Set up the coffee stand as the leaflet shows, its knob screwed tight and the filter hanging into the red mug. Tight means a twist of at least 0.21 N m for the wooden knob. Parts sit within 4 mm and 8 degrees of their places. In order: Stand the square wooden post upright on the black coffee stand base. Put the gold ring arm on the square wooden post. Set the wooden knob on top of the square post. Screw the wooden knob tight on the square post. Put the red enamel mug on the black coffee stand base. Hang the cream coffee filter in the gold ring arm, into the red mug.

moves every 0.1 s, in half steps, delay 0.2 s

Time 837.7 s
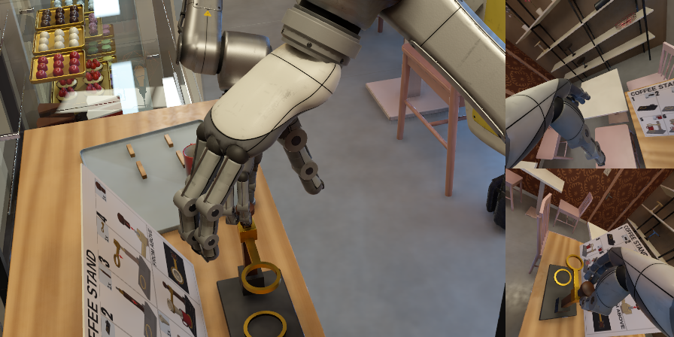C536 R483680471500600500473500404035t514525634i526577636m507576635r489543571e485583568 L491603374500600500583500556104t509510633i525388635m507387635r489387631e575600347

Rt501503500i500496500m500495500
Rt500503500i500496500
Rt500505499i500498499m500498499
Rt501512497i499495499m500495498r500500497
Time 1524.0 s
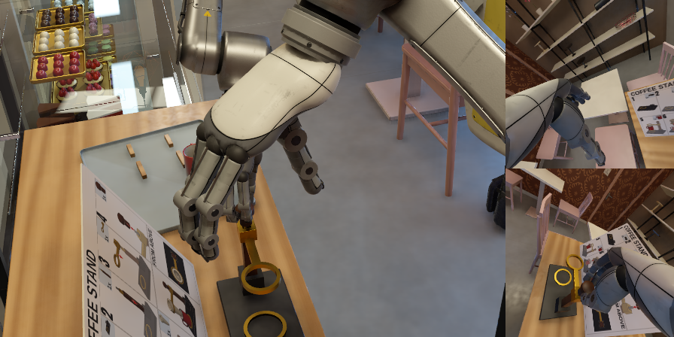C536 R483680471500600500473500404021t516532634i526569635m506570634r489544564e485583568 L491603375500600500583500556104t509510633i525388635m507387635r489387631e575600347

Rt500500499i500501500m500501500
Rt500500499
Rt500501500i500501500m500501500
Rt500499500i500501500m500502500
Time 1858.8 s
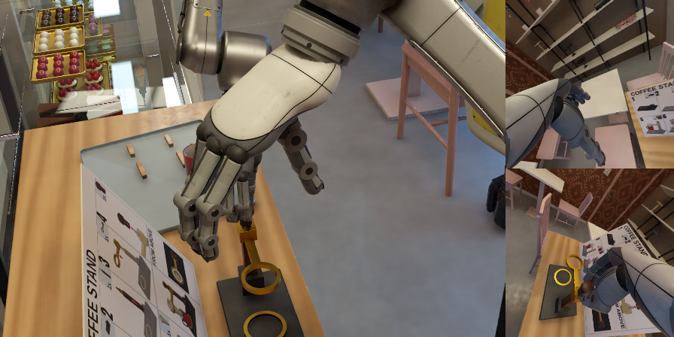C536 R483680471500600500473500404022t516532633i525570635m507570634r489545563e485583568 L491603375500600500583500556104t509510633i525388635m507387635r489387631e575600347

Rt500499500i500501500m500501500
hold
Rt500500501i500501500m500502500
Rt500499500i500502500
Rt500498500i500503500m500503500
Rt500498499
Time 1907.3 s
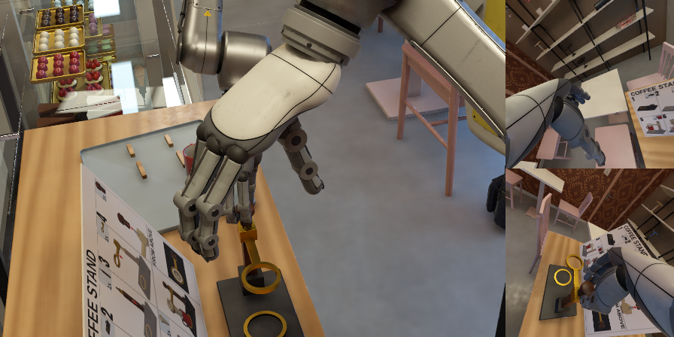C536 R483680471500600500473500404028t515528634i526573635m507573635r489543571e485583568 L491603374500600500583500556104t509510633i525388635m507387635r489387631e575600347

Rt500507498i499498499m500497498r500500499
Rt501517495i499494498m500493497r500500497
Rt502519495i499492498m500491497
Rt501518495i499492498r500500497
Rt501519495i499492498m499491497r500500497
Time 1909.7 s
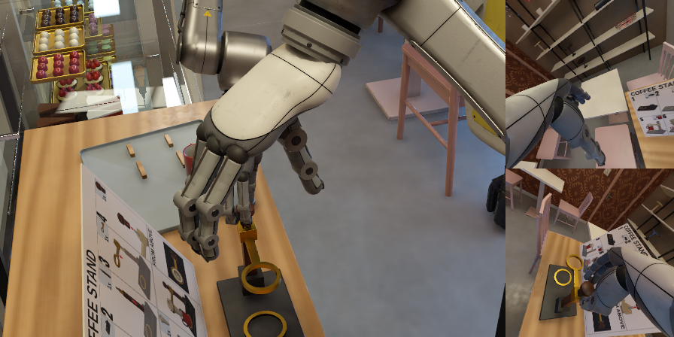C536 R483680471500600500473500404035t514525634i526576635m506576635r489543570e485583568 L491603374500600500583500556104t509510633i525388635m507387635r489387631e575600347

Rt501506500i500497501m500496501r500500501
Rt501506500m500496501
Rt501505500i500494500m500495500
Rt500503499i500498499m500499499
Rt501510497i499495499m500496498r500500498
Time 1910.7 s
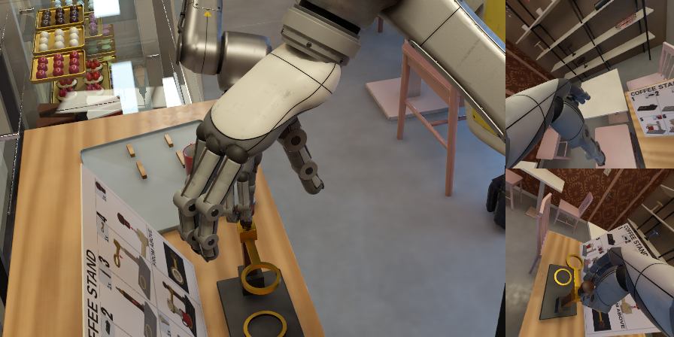C536 R483680471500600500473500404022t516532634i526570635m507570634r489543568e485583568 L491603375500600500583500556104t509510633i525388635m507387635r489387631e575600347

Rt501511497i499495499m500495499r500500499
Rt500499500i500501500m499500500r500500502
Rm500501500
Ri500501500
Rt500500499i500501500m500501500
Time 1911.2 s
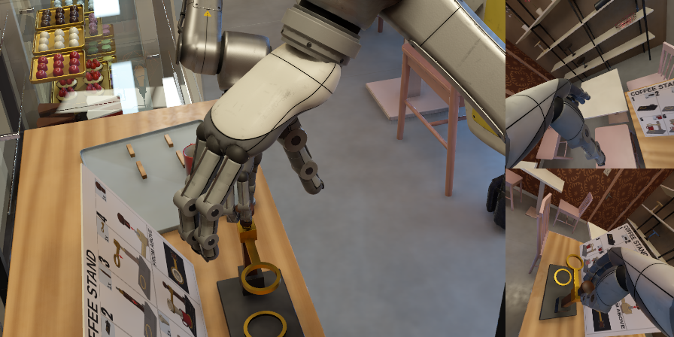C536 R483680471500600500473500404023t515531634i526570635m507570635r489543566e485583568 L491603375500600500583500556104t509510633i525388635m507387635r489387631e575600347

Ri500502500m500502500
Rt500497500i500504500m500504500
Ri500503500
hold
Rt500498500i500501500r500500501
Ri500501500m500501500r500500502
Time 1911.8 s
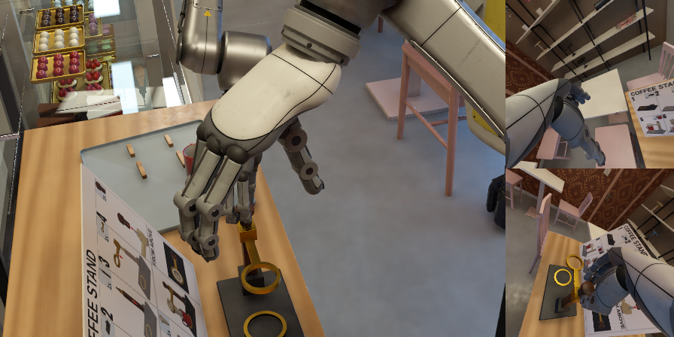C536 R483680471500600500473500404032t515527634i526575635m507575635r489543568e485583568 L491603374500600500583500556104t509510633i525388635m507387635r489387631e575600347

Ri500502500r500500503
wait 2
Rt500502501i500497501m500497501r500500501
Rt500503501m500496501
Rt501504500i500496500m500495500
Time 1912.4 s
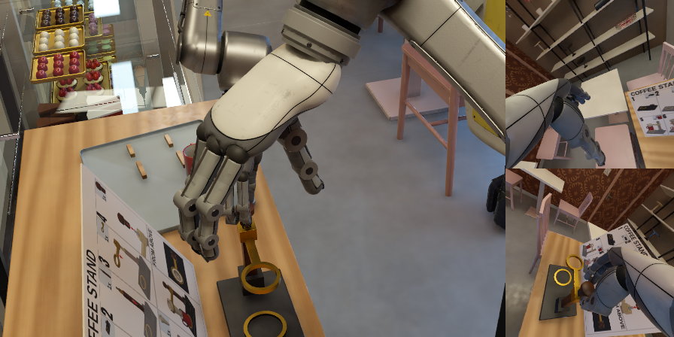C536 R483680471500600500473500404035t515526633i526577635m507576635r489543571e485583568 L491603375500600500583500556104t509510633i525388635m507387635r489387631e575600347

Rt501505500i500494500m500495500
Rt500502499i500497499m500498499
Rt501510498i499495499m500496498r500500498
Rt501517495i499493497m500492496r500500497
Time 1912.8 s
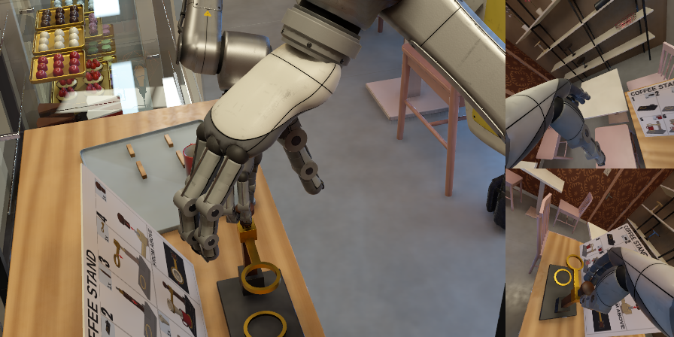C536 R483680471500600500473500404025t515529634i526571636m507571636r489543571e485583568 L491603375500600500583500556104t509510633i525388635m507387635r489387631e575600347

Rt502520494i499491497m500491496r500500497
Rt501520494i499491497m500490496r500500497
Rt501515496i499493499m500492498r500500497
Rt501515496r500500497
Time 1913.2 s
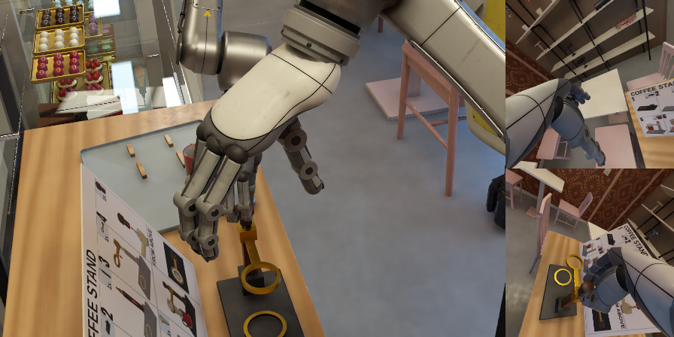C536 R483680471500600500473500404022t516532634i526569635m507570635r489543568e485583568 L491603375500600500583500556104t509510633i525388635m507387635r489387631e575600347

Rt501515496r500500497
Rt501514496i499494498m499493497r500501497
Rt500507498i499497499m500497499r500500499
Rt500501500i500501500m501500500r500500502
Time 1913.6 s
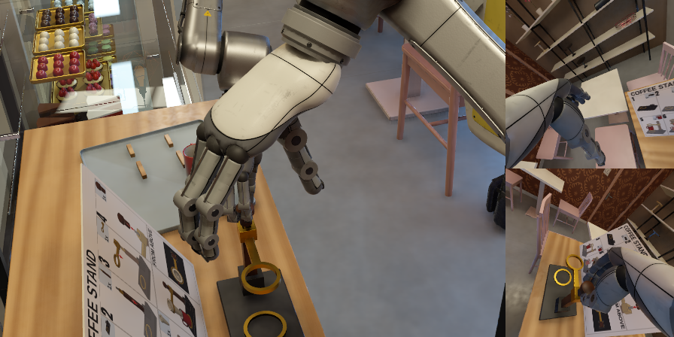C536 R483680471500600500473500404022t515531634i526569635m507570635r489543565e485583568 L491603375500600500583500556104t509510633i525388635m507387635r489387631e575600347

Rt500499500m501501500
Ri500501500m500501500
Ri500501500m500501500
Rt500499500i500502500m500501500
Rt499496500i500505500m500506500
Rt499494500i500505500r500500503
Rt499496500i500504500r500500504
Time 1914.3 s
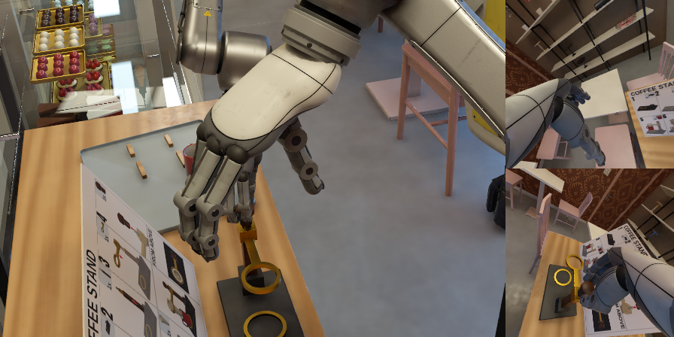C536 R483680471500600500473500404027t515529634i526572635m507572635r489544566e485583568 L491603374500600500583500556104t509510633i525388635m507387635r489387631e575600347

Rt500499500m500501500r500500504
hold
hold
Rr500500501
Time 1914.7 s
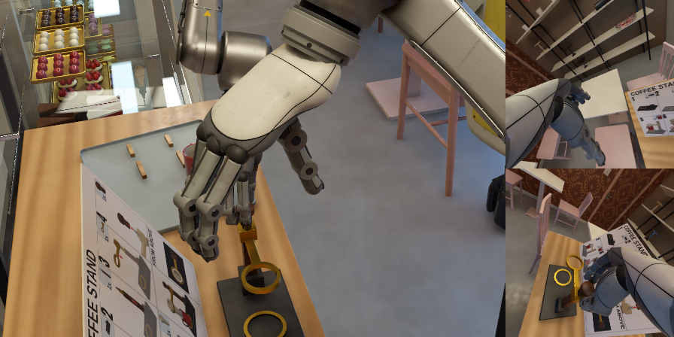C536 R483680471500600500473500404036t514524634i526576635m507577635r489544570e485583568 L491603374500600500583500556104t509510633i525388635m507387635r489387631e575600347

hold
Rt501503500i500497500m500496500
Rt501505500i500495500m500495500
Ri500495500m500495500
Rt501504500i500495500m500495500
Rt501503500
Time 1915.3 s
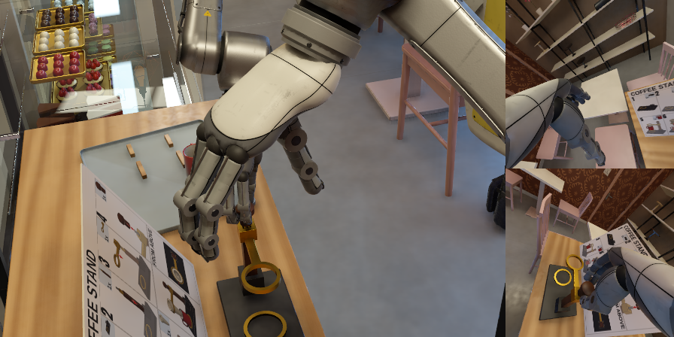C536 R483680471500600500473500404028t515529634i526572635m507572635r489544571e485583568 L491603374500600500583500556104t509510633i525388635m507387635r489387631e575600347

Rt500504499m500498499
Rt501513496i499495498m499494497r500500497
Rt502521494i498491497m499490496
Rt502520494r500500497
Rt501518495i499491498r500500497
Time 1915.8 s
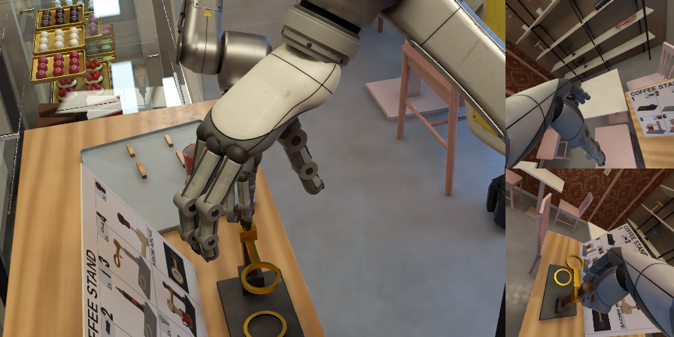C536 R483680471500600500473500404022t515531634i526569635m506570635r489544569e485583568 L491603375500600500583500556104t509510633i525388635m507387635r489387631e575600347

Rt501514496i499493498m500493497r500500497
Rt500514496r500500497
Rt500513497i499494498m500494498r500501497
Rt500507498i500497499m500497499r500500499
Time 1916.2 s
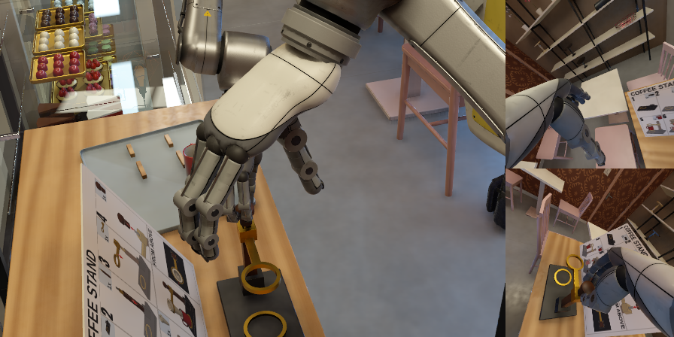C536 R483680471500600500473500404022t515531634i526569635m507569635r489544565e485583568 L491603375500600500583500556104t509510633i525388635m507387635r489387631e575600347

Rt500501500i501500500m499500500r500500502
Rt500499500i500501500m500501500
hold
Ri499501500m500501500
Rt500499500i500501500m500501500
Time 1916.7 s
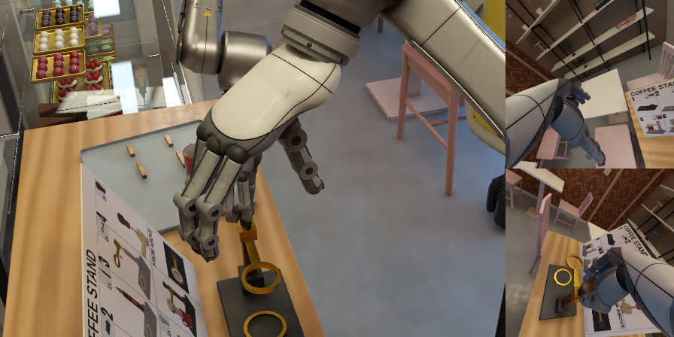C536 R483680471500600500473500404025t515529634i526570635m506571635r489544566e485583568 L491603374500600500583500556104t509510633i525388635m507387635r489387631e575600347

Rt499496500i500505500m500505500
Rt499495500i500506500r500500502
Rr500499504
Rt500499500
Rr500500503
hold
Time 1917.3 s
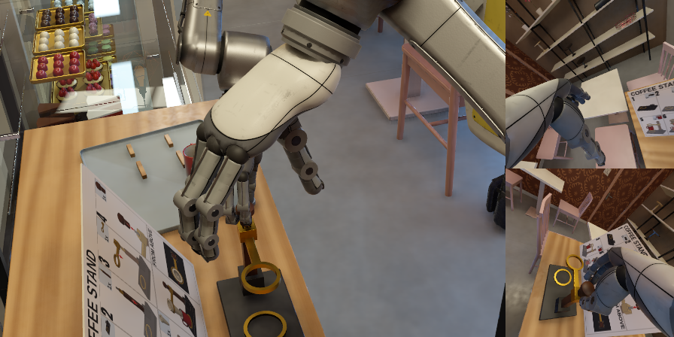C536 R483680471500600500473500404036t514524634i526576635m506576635r489543569e485583568 L491603374500600500583500556104t509510633i525388635m507387635r489387631e575600347

hold
Rm500501500
Rt501503500i500497500m500497500
Rt501505500i500496500m500495500
Ri500496500
Rt501504500i500496500m500495500
Rt500501500i500496500
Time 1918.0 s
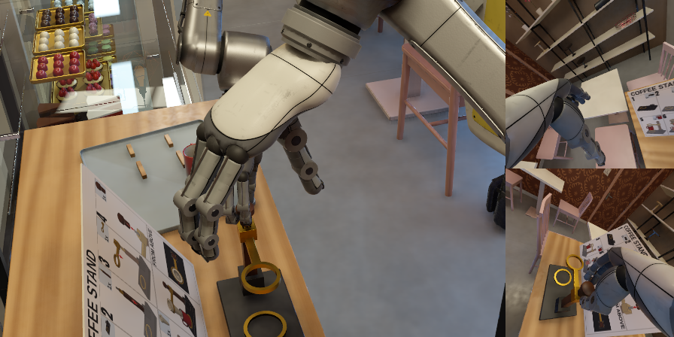C536 R483680471500600500473500404029t515528634i526574635m506573635r489544571e485583568 L491603374500600500583500556104t509510633i525388635m507387635r489387631e575600347

Rt500505499i500498500m500498499r500500499
Rt501513497i499496499m500495498r500500497
Rt501516495i499495498m500494497
Rt501515496r500500497
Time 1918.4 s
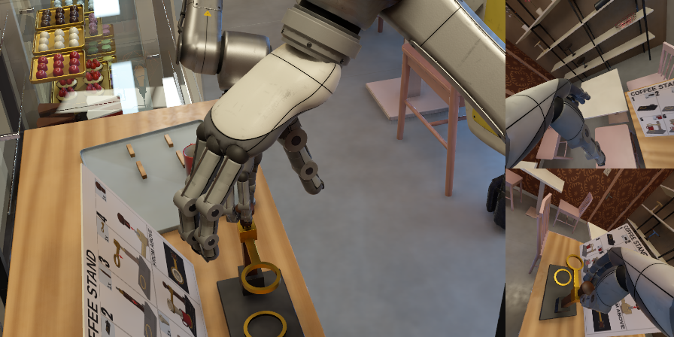C536 R483680471500600500473500404024t515530634i526570635m506570635r489544570e485583568 L491603374500600500583500556104t509510633i525388635m507387635r489387631e575600347

Rt501515496i499493498m500491497r500500497
Rt501515496r500500497
Rt501515496r500500497
Rt501515496m500492497r500501497
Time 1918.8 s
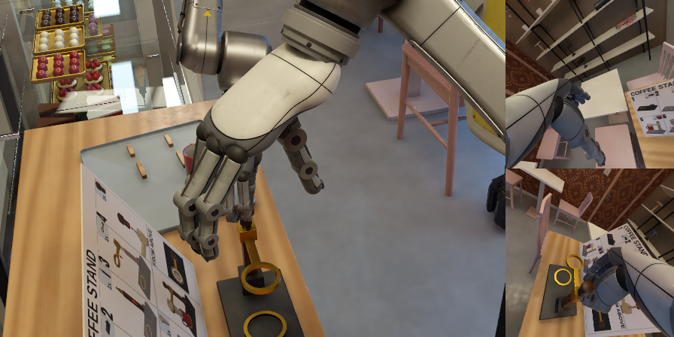C536 R483680471500600500473500404022t515532634i525570635m506570635r489544567e485583568 L491603375500600500583500556104t509510633i525388635m507387635r489387631e575600347

Rt500508498i500497499m500496499r500500499
Rt500501500i500501500m499500500r500500502
Rt500499500m500501500
Ri500501500
Rt500499500i500501500m501501500
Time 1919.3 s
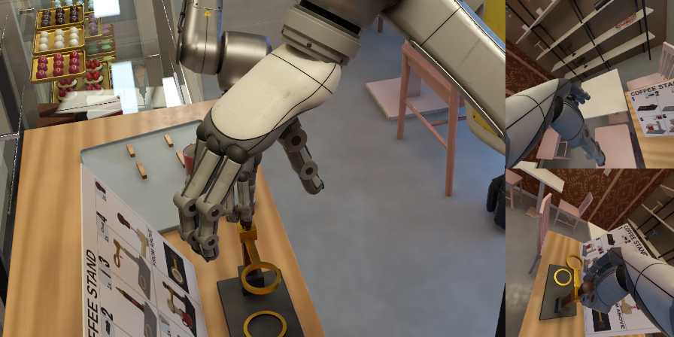C536 R483680471500600500473500404025t515529634i526571635m506571635r489544566e485583568 L491603375500600500583500556104t509510633i525388635m507387635r489387631e575600347

Ri500502500m500501500
Rt499496500i500504500m500505500
Ri500503500m500504500
hold
Ri500501500m500502500r500500502
Ri500502500r500499504
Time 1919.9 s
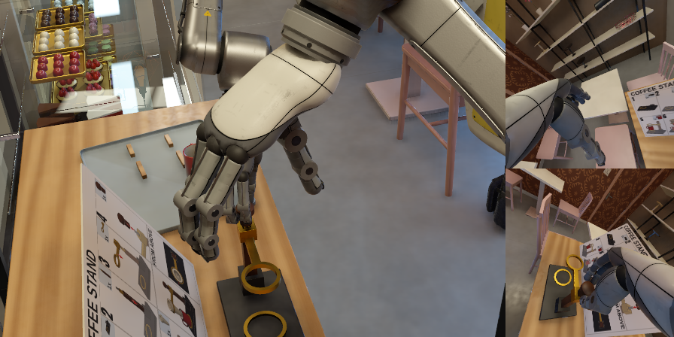C536 R483680471500600500473500404032t515526634i526574635m507575635r489544566e485583568 L491603374500600500583500556104t509510633i525388635m507387635r489387631e575600347

hold
Rr500500503
hold
Rt501503500i500498500m500496500
